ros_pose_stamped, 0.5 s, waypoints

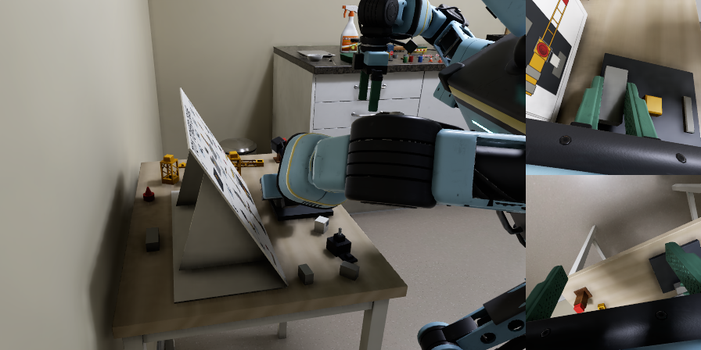R 308 -370 223, 0 0 -100, 0 100 0, 110. L 528 -211 36, 19 -78 -59, -97 -23 0, 23. Base. Camera 546 635 456, 2 -92 -40, -100 -3 1
right_pose: {position: {x: 0.3085, y: -0.3702, z: 0.2227}, orientation: {x: -0.001, y: 1.000, z: -0.001, w: 0.001}}
right_gripper: {position: 0.1100}
left_pose: {position: {x: 0.5282, y: -0.2105, z: 0.0365}, orientation: {x: 0.700, y: -0.554, z: 0.354, w: 0.279}}
left_gripper: {position: 0.0234}
base: {forward: 0.0000, left: 0.0000, turn_left: 0.000}

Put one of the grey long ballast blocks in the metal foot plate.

left_pose: {position: {x: 0.5283, y: -0.2099, z: 0.0300}, orientation: {x: 0.703, y: -0.551, z: 0.355, w: 0.277}}
left_gripper: {position: 0.0000}
base: {forward: 0.0001, left: -0.0001, turn_left: 0.000}
